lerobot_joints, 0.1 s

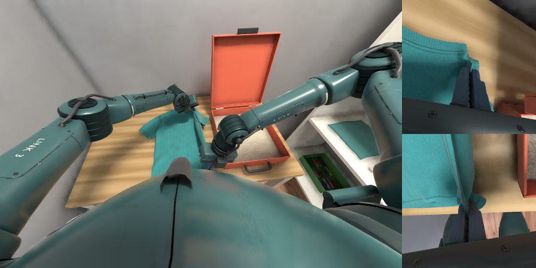R joints 93 35 -121 128 -106 49 95, 299 -63 71, -4 28 -96, 0 -96 -28, 3. L joints 75 2 -104 46 79 -36 -122, 656 -36 35, 46 -33 -82, 0 -93 38, 4. Torso joints 420. Base. Camera 103 -10 540, 60 -8 -80, -13 -99 0
{"right_j1.pos": 93.3, "right_j2.pos": 34.8, "right_j3.pos": -121.0, "right_j4.pos": 127.5, "right_j5.pos": -105.6, "right_j6.pos": 49.4, "right_j7.pos": 94.8, "right_grip.pos": 3, "left_j1.pos": 75.2, "left_j2.pos": 2.1, "left_j3.pos": -103.8, "left_j4.pos": 46.0, "left_j5.pos": 78.8, "left_j6.pos": -35.6, "left_j7.pos": -121.9, "left_grip.pos": 3, "t1.pos": 420.2, "forward.pos": 0.0, "left.pos": 0.0, "turn_left.pos": 0.0}

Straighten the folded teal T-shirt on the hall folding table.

{"right_j1.pos": 93.3, "right_j2.pos": 34.8, "right_j3.pos": -121.0, "right_j4.pos": 127.6, "right_j5.pos": -105.6, "right_j6.pos": 49.4, "right_j7.pos": 94.8, "right_grip.pos": 5, "left_j1.pos": 75.3, "left_j2.pos": 1.9, "left_j3.pos": -103.8, "left_j4.pos": 45.5, "left_j5.pos": 78.7, "left_j6.pos": -35.9, "left_j7.pos": -122.1, "left_grip.pos": 5, "t1.pos": 420.2, "forward.pos": 0.0, "left.pos": 0.1, "turn_left.pos": 0.0}
